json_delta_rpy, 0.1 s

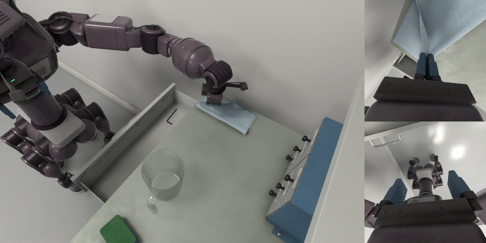R 523 -84 1136, 0 0 -100, 0 -100 0, 94. L 868 376 944, -11 20 -97, 45 -86 -23, 5. Camera 1100 -144 1565, -35 47 -81, 81 59 -1

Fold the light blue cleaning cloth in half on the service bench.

{"right": {"position": {"x": 0.0, "y": 0.1, "z": 0.0}}, "left": {"position": {"x": 2.8, "y": -4.7, "z": -1.3}, "rotation": {"roll": 1.0, "pitch": 0.7, "yaw": -2.1}, "grip": 0.08}}
